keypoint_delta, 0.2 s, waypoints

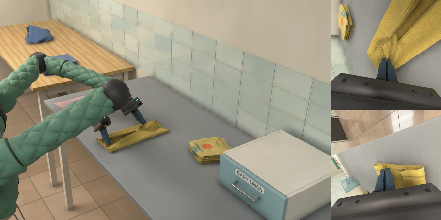R -264 997 1635, 38 74 -56, -41 67 61, 3. L -109 983 1814, 59 75 -31, -66 67 34, 3. Base. Camera 1020, 0 45 89, 100 -1 0

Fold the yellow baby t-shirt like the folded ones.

R498501504501496497497502502 L501502498505496499498502502 B500500500
